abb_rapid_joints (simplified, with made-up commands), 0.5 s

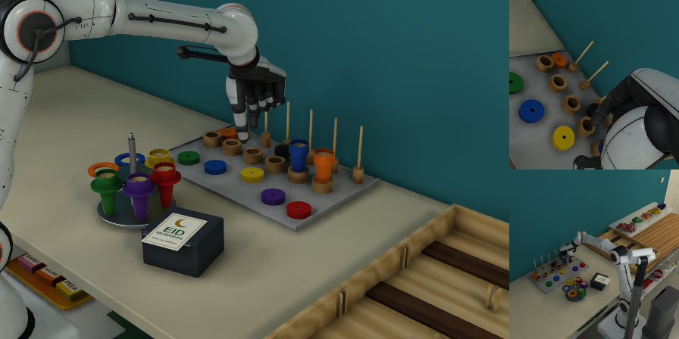R joints 7 17 89 14 50 -62, 724 6 155, 3 -3 -100, 89 45 2, 32, tips 22 29 177, 22 104 179, 9 62 105, -14 57 93, -30 55 85. Torso joints 426. Base. Camera -351 -1011 779, 66 61 -44, 68 -73 0
MoveAbsJ [6.8,17.4,88.8,14.1,50.1,-62.4], v10, fine, tool0;
g_MoveTo 32.3;
Set_thumb [21.6,29.3,177.0];
Set_index [21.8,103.9,178.5];
Set_middle [8.7,62.0,104.7];
Set_ring [-14.3,56.7,93.2];
Set_little [-30.5,55.3,84.6];
Set_torso [426.2];
Set_base [0.0,0.0,0.0];

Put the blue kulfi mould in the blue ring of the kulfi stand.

MoveAbsJ [10.4,32.6,66.9,10.5,56.4,-64.7], v300, fine, tool0;
Set_thumb [21.7,29.4,177.0];
Set_index [21.6,103.3,178.5];
Set_middle [8.7,62.1,105.3];
Set_ring [-14.4,56.9,93.4];
Set_little [-30.1,55.5,84.1];
Set_base [-0.1,0.1,0.0];
